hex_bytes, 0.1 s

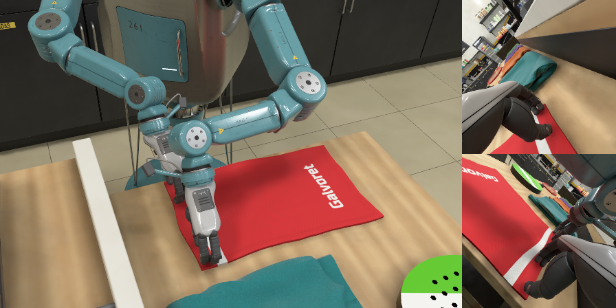R -94 766 777, 0 100 -1, 48 -1 -88, 43, tips 15 18 124, 21 76 125, 4 76 125. L -26 765 606, 1 100 -3, -38 3 92, 31, tips 15 -24 124, 21 -70 125, 4 -70 125. Camera 1561, 3 65 76, 100 -4 0

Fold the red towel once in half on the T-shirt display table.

80280380B8008008008CE80080080080080080080080080080280080D800800800ACC800800800800800800800800800
